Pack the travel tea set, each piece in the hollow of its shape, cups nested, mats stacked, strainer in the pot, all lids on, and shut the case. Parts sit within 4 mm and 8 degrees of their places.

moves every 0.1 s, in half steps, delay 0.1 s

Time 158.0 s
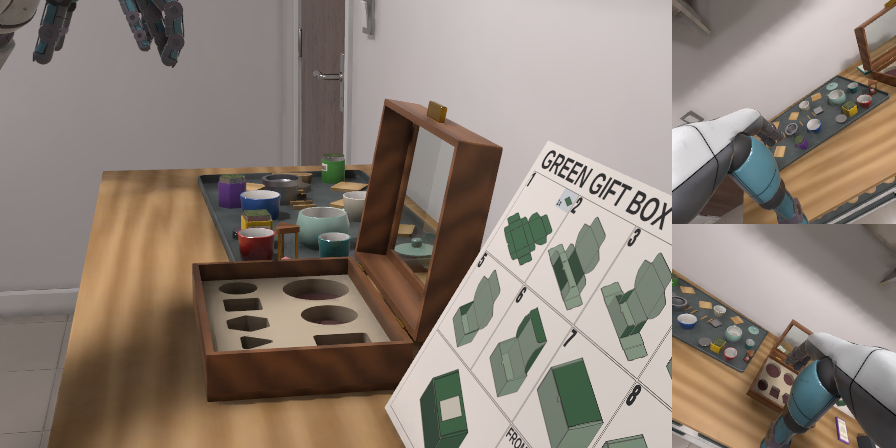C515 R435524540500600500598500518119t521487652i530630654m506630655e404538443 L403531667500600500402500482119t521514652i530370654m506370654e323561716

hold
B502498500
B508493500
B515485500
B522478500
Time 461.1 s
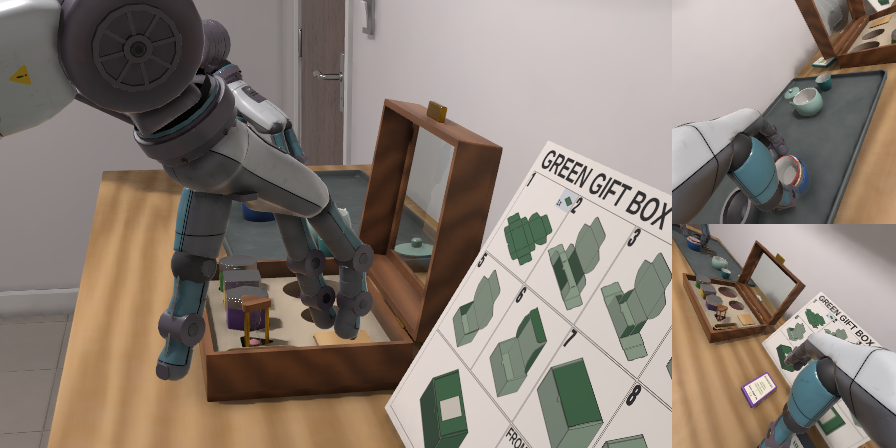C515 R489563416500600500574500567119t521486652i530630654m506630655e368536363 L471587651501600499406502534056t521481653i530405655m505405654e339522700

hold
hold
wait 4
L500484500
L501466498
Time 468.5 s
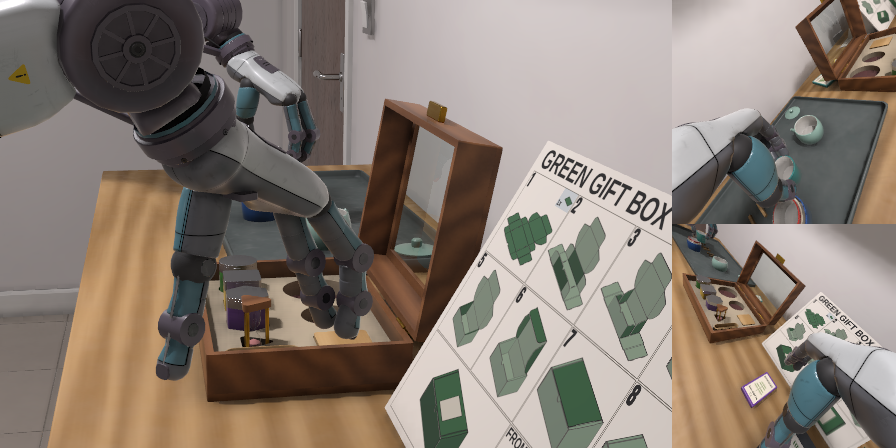C515 R489563416500600500574500567119t521486652i530630654m506630655e368535363 L476574640502600499406502534039t521472653i530413655m506413654e347516697

L475508553
L484524534
L495536514
L500538506
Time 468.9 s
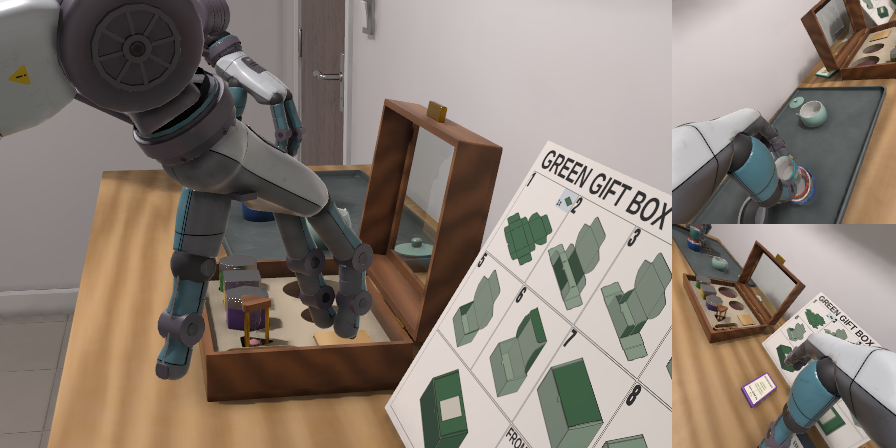C515 R489563416500600500574500567119t521486652i530630654m506630655e368536363 L471576651502600499406502534039t521472653i530413655m506413654e339520699

L500528500
L498514499
hold
hold
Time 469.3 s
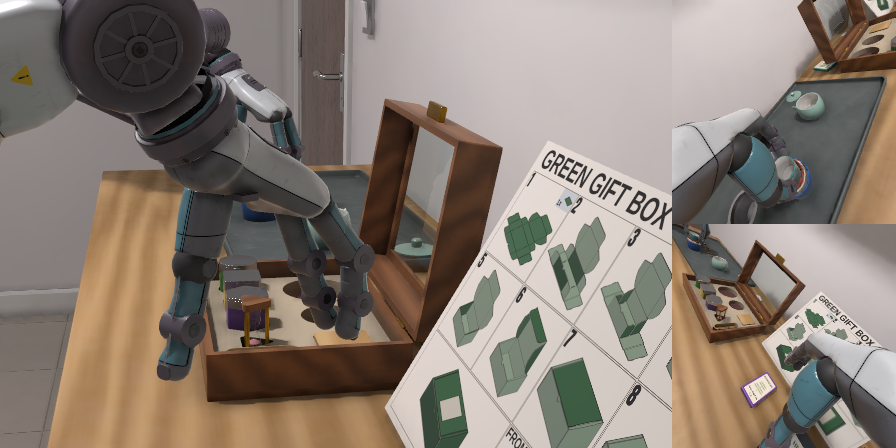C515 R489563416500600500574500567119t521486652i530630654m506630655e369536363 L471583651501600499406501534039t521472653i530413655m506413654e339522700

L500500500
L499504502
L499506502t499491498
L500508500
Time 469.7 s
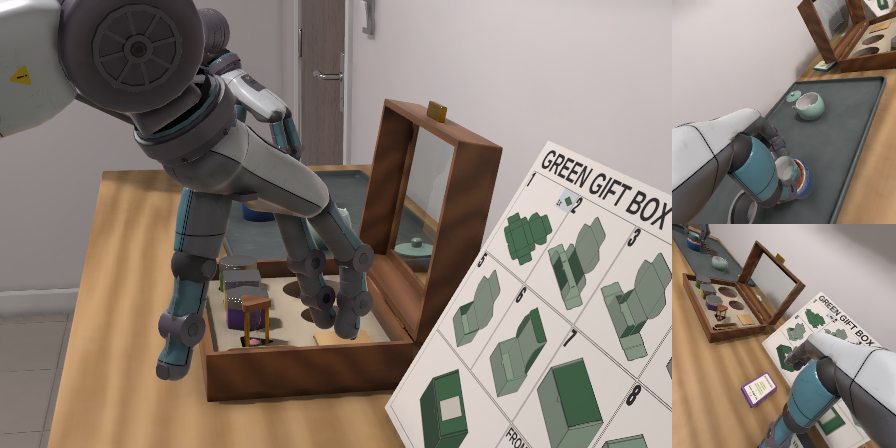C515 R489563416500600500574500567119t521486652i530630654m506630655e368536363 L471583651501600499406502534039t521472653i530413655m506413654e339522700

L500508500
L500508500
L500506500
L498506499
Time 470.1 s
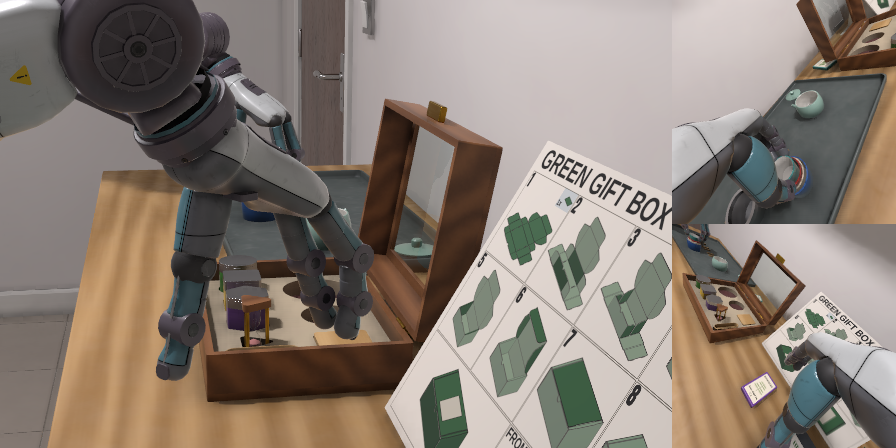C515 R489563416500600500574500567119t521486652i530630654m506630655e368536363 L471585652501600499406502534039t520472653i530413655m506413654e339523700

L498506499t501491499i500507498m500504499
L500500500
Lt501490499
hold
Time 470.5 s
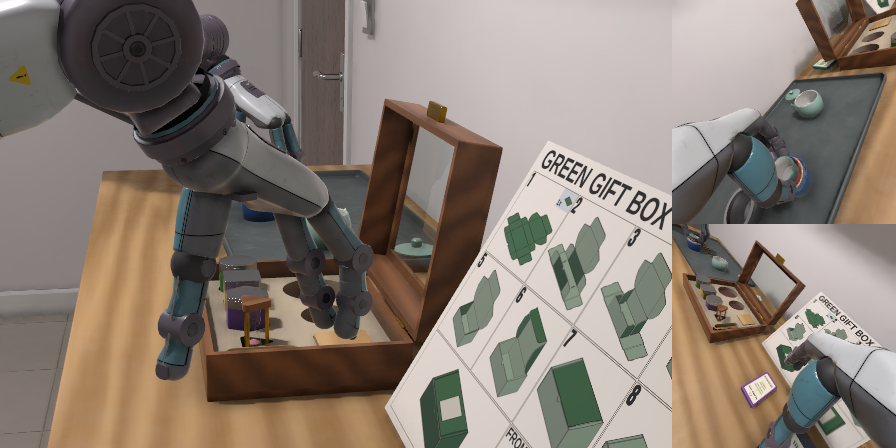C515 R489563416500600500574500567119t521486652i530630654m506630655e368536363 L471585651502600499406502534039t520473653i530414654m505413654e339523700

hold
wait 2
Lt502490498m501503500
Lt501495499i500503499m500501500
Lt499500500i500499500m499500500
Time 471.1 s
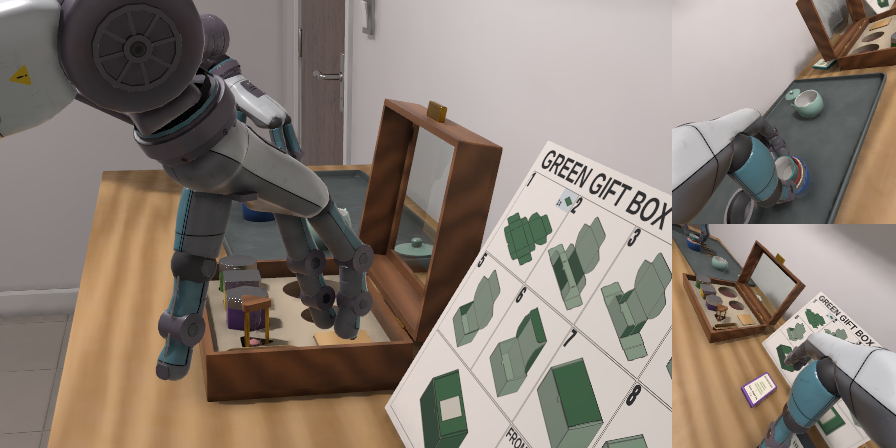C515 R489563416500600500574500567119t521486652i530630654m506630655e368536363 L471585651501600499406502534039t520473654i530414654m506414654e339523700

Lt499501500m500499500
hold
Lt500501500i500499500m500498500
Lt500501500i500498500m500498500
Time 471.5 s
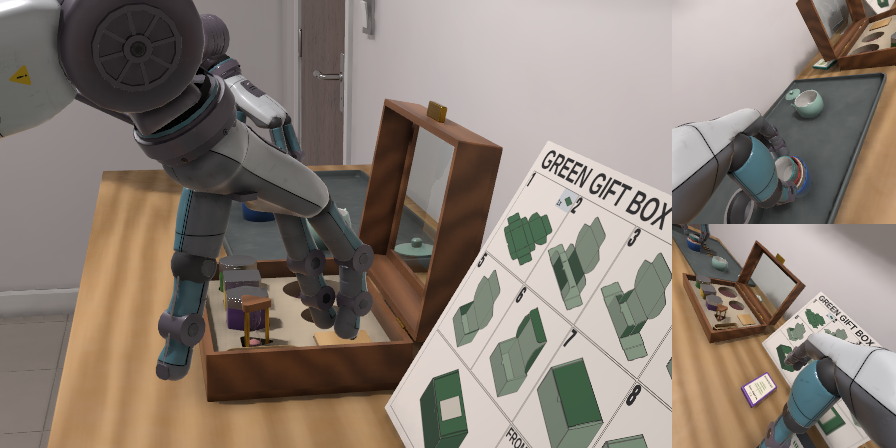C515 R489563416500600500574500567119t521486652i530630654m506630655e368536363 L471585651501600499406502534042t520474654i530412654m505413654e339523700

Lt500505500i500494500m500494500
Lt501507500i500492500m500489500
Lm500493500
Lt501502500
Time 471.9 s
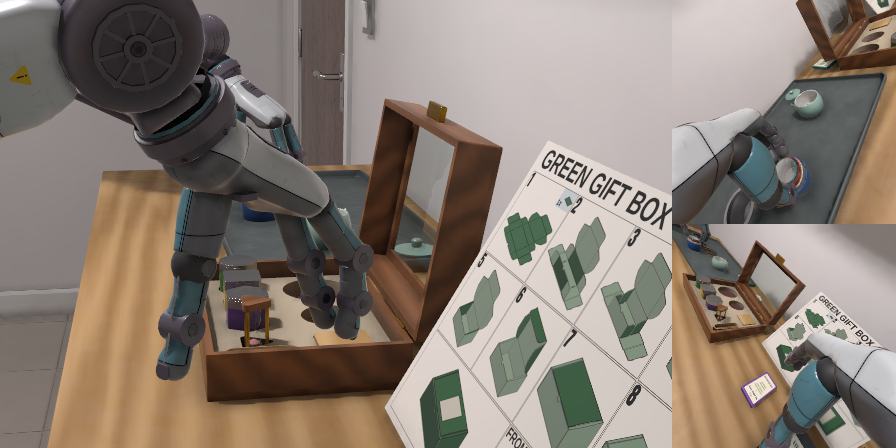C515 R489563416500600500574500567119t521486652i530630654m506630655e368536363 L471585651501600499406502534052t520479654i530407655m505406654e339523700

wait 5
Lt500501499i500498500m500499500
Lt500505499i500495500m500495500
Lt500508500i500492500m500492500
Lt500510500i500490500m500490500
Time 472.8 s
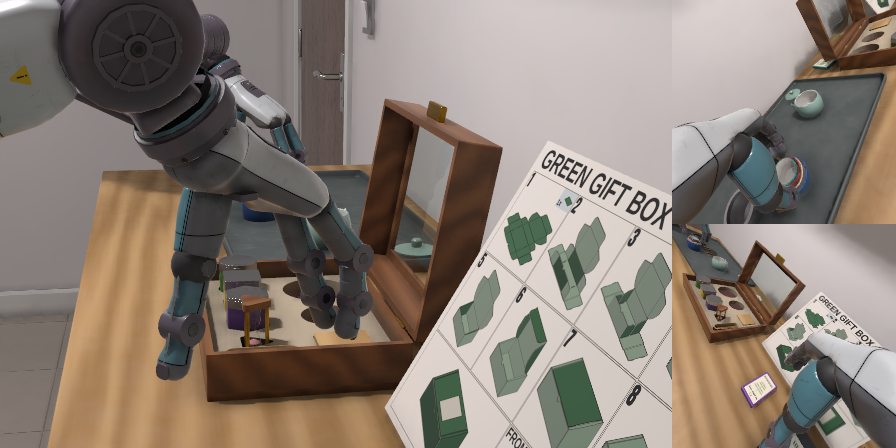C515 R489563416500600500574500567119t521486652i530630654m506630655e368536363 L471585651501600499406502534063t521483653i530400655m505400654e339523700

Li500493500
hold
hold
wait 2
L500506500
